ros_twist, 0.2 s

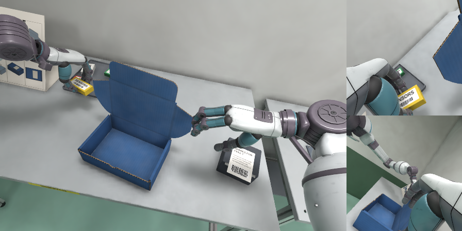R 768 -204 211, -12 52 -85, -19 82 53, 66, tips 21 15 153, 30 101 154, 6 101 154. L 803 308 120, 7 0 -100, -100 3 -7, 35, tips 21 -28 153, 30 -83 155, 6 -84 154. Base. Camera 454 -207 599, 63 23 -74, 46 -88 13

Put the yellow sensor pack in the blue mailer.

right_twist: {linear: {x: 0.000, y: 0.000, z: 0.000}, angular: {x: 0.00, y: 0.00, z: 0.00}}
right_gripper: {position: 0.066}
right_thumb: {thumb_x: 0.000, thumb_y: 0.000, thumb_z: 0.000}
right_index: {index_x: 0.000, index_y: 0.000, index_z: 0.000}
right_middle: {middle_x: 0.000, middle_y: 0.000, middle_z: 0.000}
left_twist: {linear: {x: -0.193, y: -0.091, z: 0.023}, angular: {x: 0.01, y: -0.02, z: 0.01}}
left_gripper: {position: 0.020}
left_thumb: {thumb_x: 0.000, thumb_y: 0.000, thumb_z: 0.000}
left_index: {index_x: 0.000, index_y: 0.000, index_z: 0.000}
left_middle: {middle_x: 0.000, middle_y: 0.000, middle_z: 0.000}
cmd_vel: {linear: {x: 0.000, y: 0.000}, angular: {z: 0.00}}
